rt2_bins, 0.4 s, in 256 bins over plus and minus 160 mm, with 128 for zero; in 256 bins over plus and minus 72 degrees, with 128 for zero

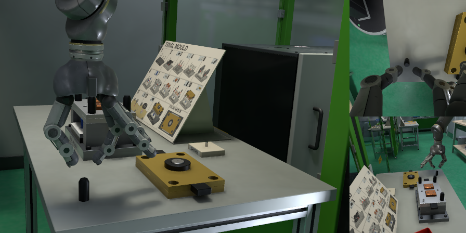R 328 -476 90, 0 1 -100, 98 -22 0, 25, tips 0 -25 176, 30 124 157, 0 23 178, -30 118 163. Camera 41 -1190 340, 55 81 -22, 83 -55 5

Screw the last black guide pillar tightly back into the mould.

0 126 126 123 128 128 130 214 128 128 128 128 128 128 128 128 128 128 130 126
